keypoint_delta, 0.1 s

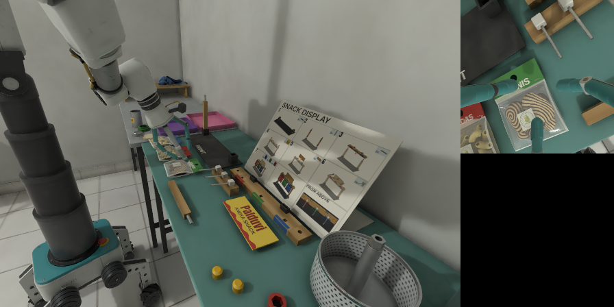R -150 345 669, 34 90 26, -50 41 -77, 52, tips 0 -33 199, 28 16 200, -28 16 200. Base. Camera 441, 2 45 89, 100 -4 0

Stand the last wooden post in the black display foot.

R521500453484519486455506490t500500500i500501499m500501500 B500500500
